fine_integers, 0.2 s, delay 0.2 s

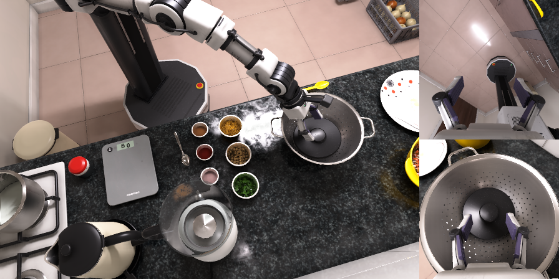R 876 -196 105, 64 4 -77, 6 -100 0, 68. L 564 248 429, 0 0 -100, 0 -100 0, 96. Camera 829 -641 872, -25 31 -92, 86 50 -7
87647,-19593,10503,-29332,-960,-10701,6794,56439,24836,42917,-31405,-3,43,9600

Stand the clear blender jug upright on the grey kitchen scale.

86226,-22231,18529,-29555,-763,-10527,7092,56380,24868,42943,-31406,-3,17,9600
